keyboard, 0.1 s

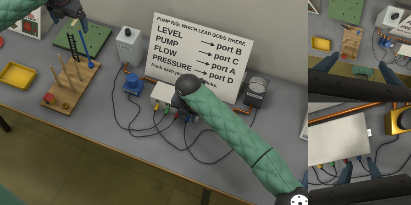R 45 1332 716, 0 100 0, 91 0 -41, 40. L -360 1057 950, 0 100 0, 92 0 -40, 110. Camera 1411, -5 86 50, 100 6 0

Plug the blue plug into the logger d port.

R> a1 r20 s17 z40
